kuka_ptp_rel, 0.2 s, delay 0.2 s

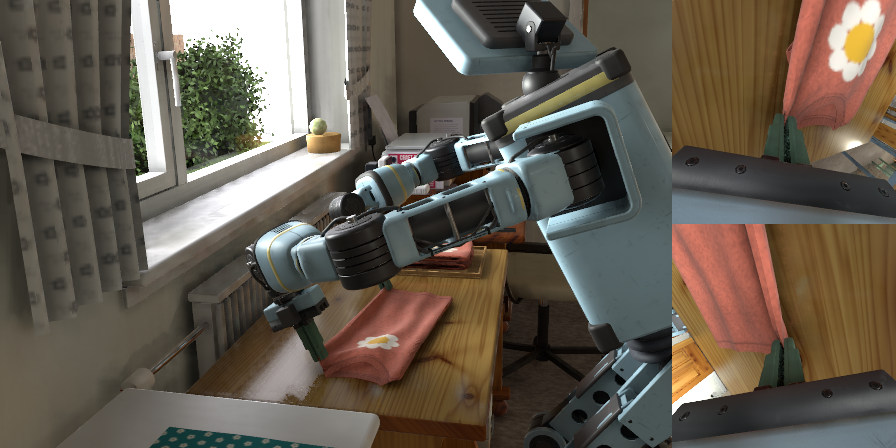R joints 103 25 -97 77 101 -90 -37, 474 -144 31, -44 1 -90, 90 -3 -44, 3. L joints 99 35 -89 74 94 -97 -52, 495 246 31, -44 1 -90, -90 4 44, 4. Torso joints 395. Base. Camera 37 1337 586, 34 -91 -25, -94 -34 -5

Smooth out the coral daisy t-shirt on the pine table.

R: PTP_REL {A1 -0.52, A2 -1.15, A3 0.21, A4 -3.03, A5 0.41, A6 -0.60, A7 -1.95}
R: GRIP(0.0)
L: PTP_REL {A1 -0.13, A2 -1.66, A3 -0.13, A4 -3.25, A5 0.06, A6 -0.60, A7 -1.51}
L: GRIP(2.9)
